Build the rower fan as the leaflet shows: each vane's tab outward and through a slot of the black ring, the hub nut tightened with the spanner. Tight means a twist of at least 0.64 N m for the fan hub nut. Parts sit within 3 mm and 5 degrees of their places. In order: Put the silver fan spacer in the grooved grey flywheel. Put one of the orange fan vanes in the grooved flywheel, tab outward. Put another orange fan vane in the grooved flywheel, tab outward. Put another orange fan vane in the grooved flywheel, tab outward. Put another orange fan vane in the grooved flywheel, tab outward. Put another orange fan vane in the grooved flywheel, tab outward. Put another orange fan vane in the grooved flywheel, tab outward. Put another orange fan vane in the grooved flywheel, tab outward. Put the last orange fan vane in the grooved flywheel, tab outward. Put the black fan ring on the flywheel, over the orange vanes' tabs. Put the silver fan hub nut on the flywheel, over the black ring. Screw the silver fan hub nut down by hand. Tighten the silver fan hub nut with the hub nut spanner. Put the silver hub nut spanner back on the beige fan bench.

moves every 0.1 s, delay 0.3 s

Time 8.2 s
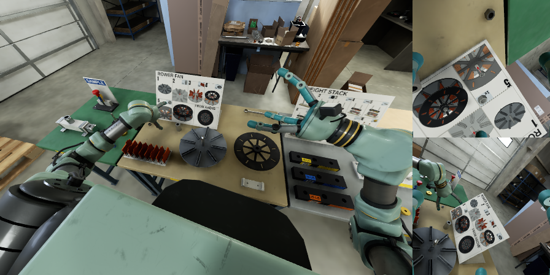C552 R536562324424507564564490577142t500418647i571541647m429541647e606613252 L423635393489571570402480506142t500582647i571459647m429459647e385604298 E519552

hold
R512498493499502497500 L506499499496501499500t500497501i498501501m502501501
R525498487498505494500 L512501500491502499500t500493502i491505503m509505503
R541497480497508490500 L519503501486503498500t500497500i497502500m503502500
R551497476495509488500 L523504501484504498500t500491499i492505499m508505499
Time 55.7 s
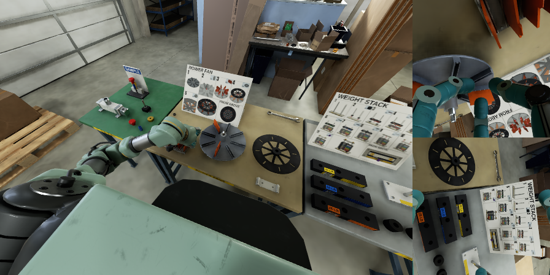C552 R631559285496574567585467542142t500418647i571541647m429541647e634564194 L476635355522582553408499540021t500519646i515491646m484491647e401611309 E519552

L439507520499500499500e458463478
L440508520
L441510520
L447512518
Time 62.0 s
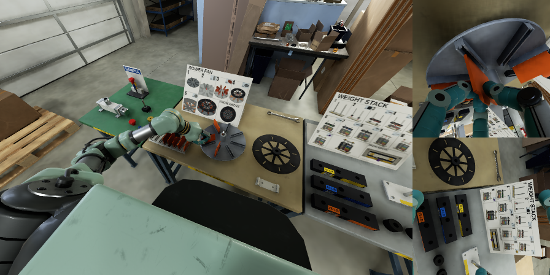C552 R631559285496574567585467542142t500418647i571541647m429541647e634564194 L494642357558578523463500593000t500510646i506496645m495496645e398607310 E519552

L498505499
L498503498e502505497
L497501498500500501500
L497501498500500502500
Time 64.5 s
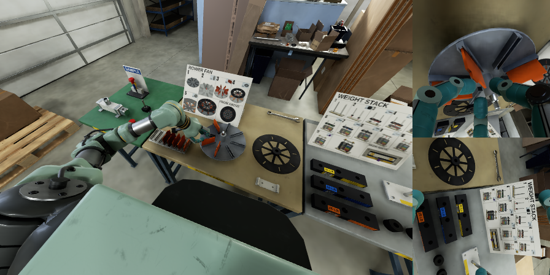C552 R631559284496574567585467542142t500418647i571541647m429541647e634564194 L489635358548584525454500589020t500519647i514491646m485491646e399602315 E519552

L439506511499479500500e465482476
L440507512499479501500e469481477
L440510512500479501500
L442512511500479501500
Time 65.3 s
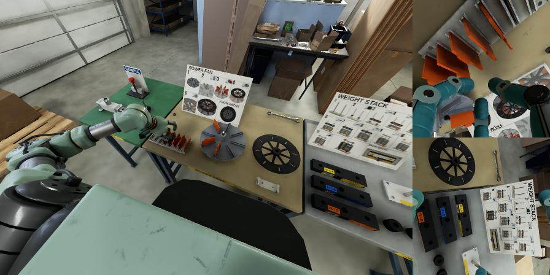C552 R631559285496574567585467542142t500418647i571541647m429541647e634564194 L445639367528585545416500554021t500519647i516491647m484491647e374588299 E519552

L494511500500496501500
L498505499500498500500
hold
hold
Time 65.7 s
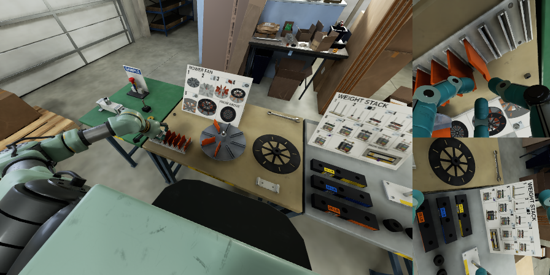C552 R631559285496574567585467542142t500418647i571541647m429541647e634563194 L435647370521585548409500540021t500519647i516491647m484491647e371587294 E519552

hold
L502504504
L504511507
L504517508
L502518505499500500500t500495500i496502500m504502500
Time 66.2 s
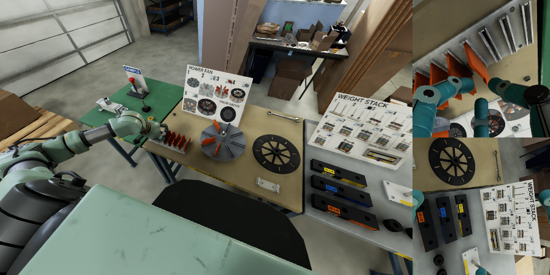C552 R631559285496574567585467542142t500418647i571541647m429541647e634563194 L434647370521585548408500540021t500519647i516491647m484491647e370587294 E519552

L500517503t500494500i496503500
L499514501t500494500i496503500m504502500
L499509499t500494500i495503500m504503500
Lt500494500i495503500m504503500
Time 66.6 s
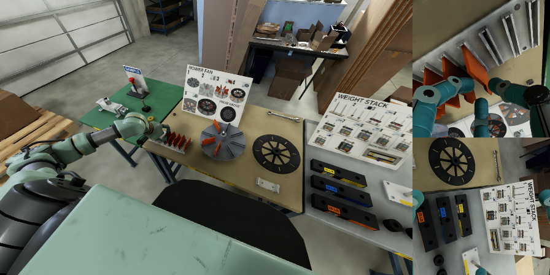C552 R631559285496574567585467542142t500418647i571541647m429541647e634563194 L436652372521585548408500540020t500518647i516491647m484491647e373592295 E519552

Lt500498500i495503500m504503500
Lt500500499i495504499m500500499
Lt500493496i493505496m507504496
L499497500t500483491i484510488m517510489
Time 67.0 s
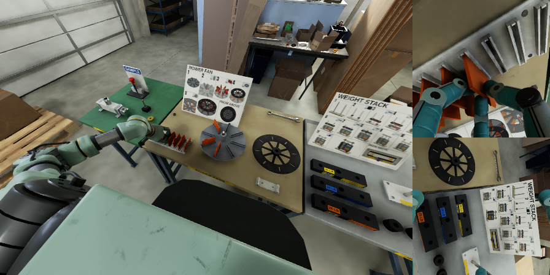C552 R631559285496574567585467542142t500418647i571541647m429541647e634563194 L436656373521585548408500540008t500511648i510494647m489493647e375594295 E519552

L499487500t500476486i475515479m526515481
L501474500501500500500t500475485i475517478m524516480
L507459500t500476485
L514450501e501489512
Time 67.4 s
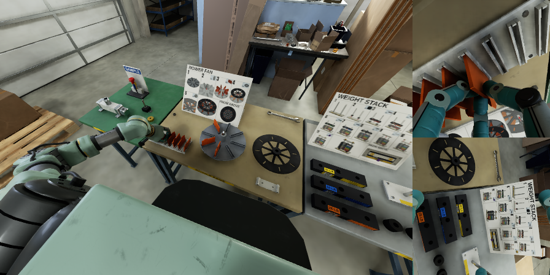C552 R631559285496574567585467542142t500418647i571541647m429541647e634563194 L436657373521585547408500540002t500510647i506495646m493494645e375594295 E519552

L526449503501500499500
L537455504
L546463505501500499500
L551470506502500500500
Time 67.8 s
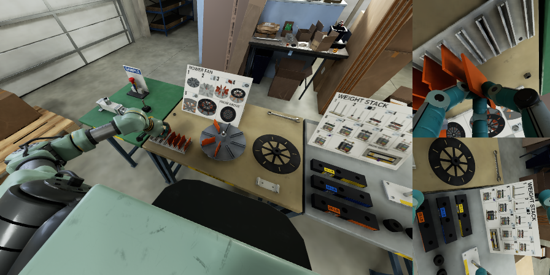C552 R631559285496574567585467542142t500418647i571541647m429541647e634563194 L438644373521585548408500540000t500508646i505494645m494494645e373589298 E519552

L555476506i477518479m522517481
L557481506
L558485506501500499500
L558489507
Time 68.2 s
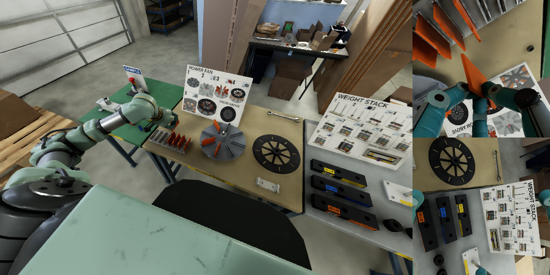C552 R631559285496574567585467542142t500418647i571541647m429541647e634563194 L453630375521584550408500540000t500508646i505494645m494495645e383592308 E519552

L559491507502500499500e557513526
L559493506e559512522
L559496506502500499500
L559499506i478519480m523516480
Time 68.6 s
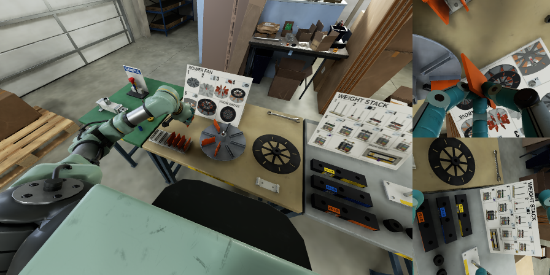C552 R631559285496574567585467542142t500418647i571541647m429541647e634563194 L475624378522583551408500540000t500508646i505495645m494495645e401597320 E519552

L558502507502500499500
L558506507
L555513506502500499500i476516479
L551521505
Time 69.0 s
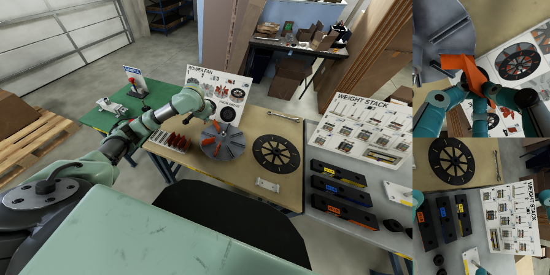C552 R631559284496574567585467542142t500418647i571541647m429541647e634564194 L497623381522582552408500540000t500509646i505495645m494495645e422601328 E519552

L538529503
L525534502501500499500
L511532501
L503526500
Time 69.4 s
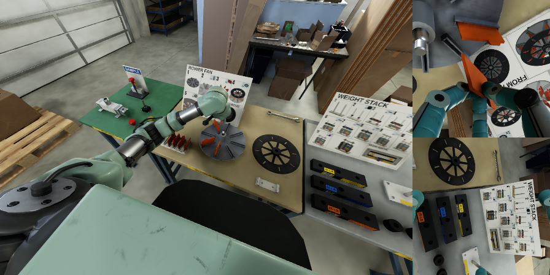C552 R631559284496574567585467542142t500418647i571541647m429541647e634564194 L518628383523581554408500540000t500508646i505494645m495495645e442603329 E519552

L499514499501500499500
hold
L498500499
hold
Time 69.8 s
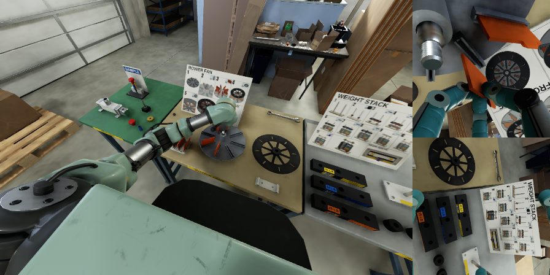C552 R631559284496574567585467542142t500418647i571541647m429541647e633563194 L525639384523581554408500539000t500508646i505494645m495495645e447606327 E519552

hold
hold
L498500499501500502500
L497502499501500504500
L498504499
